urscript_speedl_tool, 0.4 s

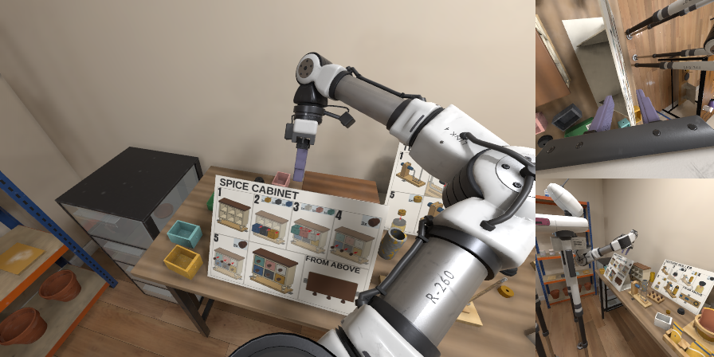R 74 316 384, -13 87 -48, -22 -49 -84, 40. Base. Camera 615, 0 65 76, 100 0 0

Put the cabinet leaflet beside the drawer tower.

speedl(in_tool([-0.003, -0.001, 0.012, 0.00, 0.00, 0.00]), a=5)
rq_move(162)
set_base([0.000, 0.000, 0.000])
